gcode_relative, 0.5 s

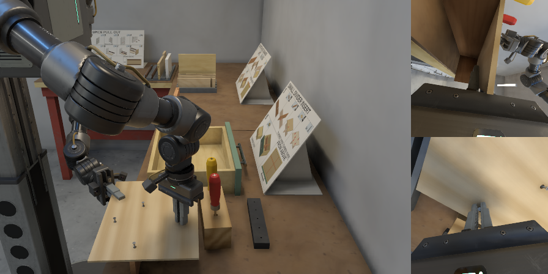R 457 -280 904, 0 0 -100, -79 62 0, 7. L 272 -172 888, 68 -73 0, 0 0 100, 5. Base. Camera 530 -995 1469, -1 91 -42, 100 2 0

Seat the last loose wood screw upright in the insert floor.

T1 G91 G1 X2.7 Y4.4 Z4.6 A0.0 B0.0 C0.0 S8.3
T2 G91 G1 X0.0 Y0.0 Z0.0 A0.0 B0.0 C0.0 S0.0
